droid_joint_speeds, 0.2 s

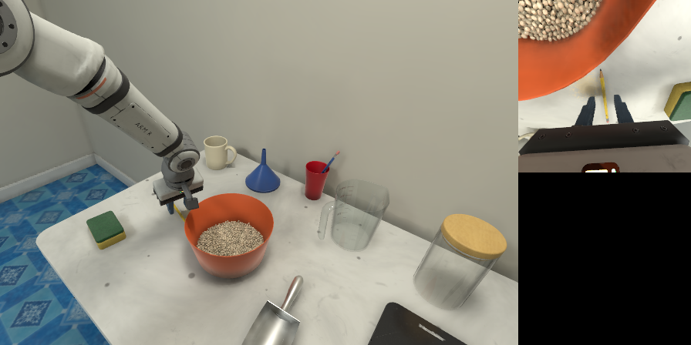R joints 33 34 109 35 32 88, 552 -242 39, 30 17 -94, -49 87 0, 34. Torso joints 380. Camera -43 -387 556, 82 -10 -57, -10 -99 2

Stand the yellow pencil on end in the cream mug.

[0.00, 0.01, 0.01, 0.01, -0.01, -0.01, 0.69, 0.000]
